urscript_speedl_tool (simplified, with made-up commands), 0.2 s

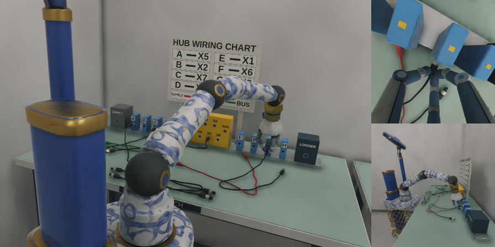R 375 480 1199, 10 97 22, 90 1 -44, 5, tips 0 -13 146, 5 9 144, -5 6 144. Base. Camera 545, 2 31 95, 100 -6 0

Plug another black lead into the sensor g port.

speedl(in_tool([0.000, 0.000, 0.000, 0.00, 0.00, 0.00]), a=5)
rq_move(224)
set_thumb([0.000, 0.000, 0.000])
set_index([0.000, 0.000, 0.000])
set_middle([0.000, 0.000, 0.000])
set_base([0.000, 0.000, 0.00])
